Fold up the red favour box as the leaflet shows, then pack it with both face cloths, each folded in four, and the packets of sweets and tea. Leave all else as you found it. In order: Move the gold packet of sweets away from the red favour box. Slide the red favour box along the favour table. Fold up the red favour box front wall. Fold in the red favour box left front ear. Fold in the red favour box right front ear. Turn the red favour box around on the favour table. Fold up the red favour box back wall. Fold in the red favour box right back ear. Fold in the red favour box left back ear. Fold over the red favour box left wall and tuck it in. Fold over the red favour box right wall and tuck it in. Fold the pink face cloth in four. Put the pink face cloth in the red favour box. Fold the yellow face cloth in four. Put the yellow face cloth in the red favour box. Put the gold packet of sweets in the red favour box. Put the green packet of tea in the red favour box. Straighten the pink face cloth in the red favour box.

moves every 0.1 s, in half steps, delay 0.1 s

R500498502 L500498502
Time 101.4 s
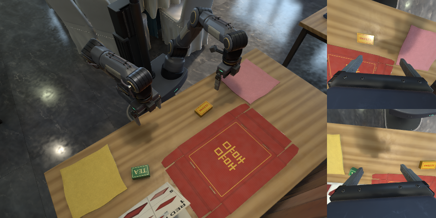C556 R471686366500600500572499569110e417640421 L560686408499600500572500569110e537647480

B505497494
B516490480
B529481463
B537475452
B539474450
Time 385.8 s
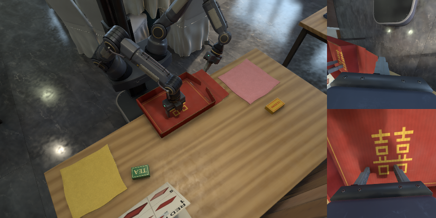C556 R499731396501600500584499554070e440635432 L545733470453583469569556545000e538632534

L494486499
L494486497
L492488497
L491488495
L491486495
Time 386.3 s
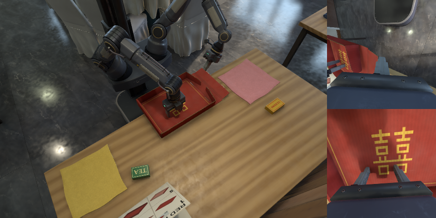C556 R499731396501600500584499554070e440635432 L545730469453583469569556545000e536631534

L491486495
L491488495
L491488495
L491488495
L491488493
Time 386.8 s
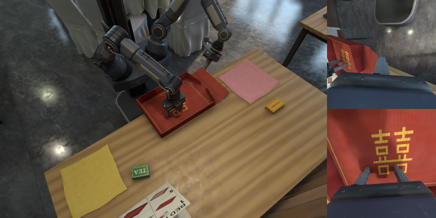C556 R499731396501600500584499554070e440635432 L544727469453583470569556545000e535629535

L491488495
L491488495
L491488495
L490488495
L490488495
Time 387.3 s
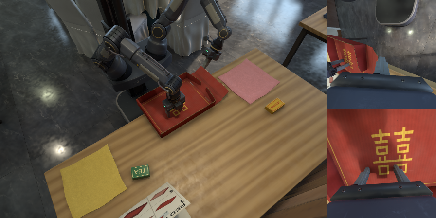C556 R499731396501600500584499554070e440635432 L543724468453583470569556545000e533628535

L491488495
L491488495
L491488495
L491488495
L491488495
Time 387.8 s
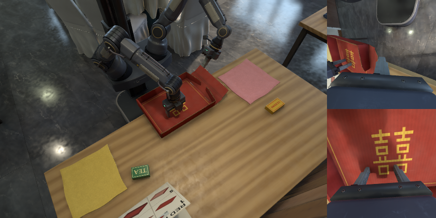C556 R499731396501600500584499554070e440635432 L542721467453583470569556545000e531627535

L491488495
L494488497
hold
hold
hold
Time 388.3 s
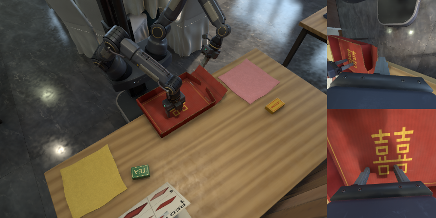C556 R499731396501600500584499554070e440635432 L541719466453583470569556545000e530626536

L498496498
L496492496
L494488497
L493486495
L491486495502500498500
L491488495
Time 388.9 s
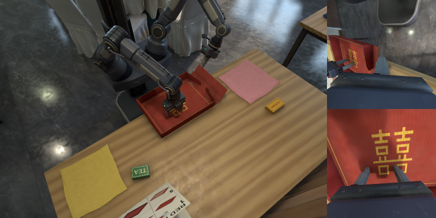C556 R499731396501600500584499554070e440635432 L540718466453583470569556545000e529625536

L491488495
L491486495
L490486495
L492488497
hold
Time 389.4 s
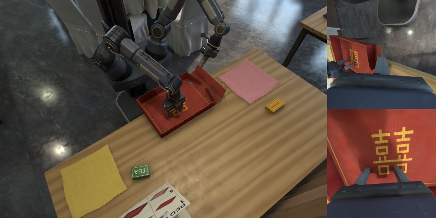C556 R499731396501600500584499554070e440635432 L538716465454584471570555546000e528624536

hold
hold
L500502502
L504508504498500502500
L509518505
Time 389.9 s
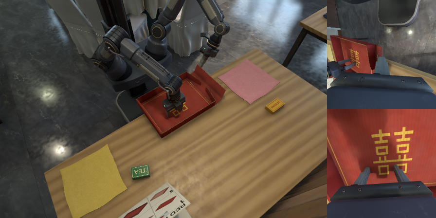C556 R499731396501600500584499554070e440635432 L538715465454584470570555545000e527624536

L511526507
L511528507500500502500
L513528509
L513528509
L513528509
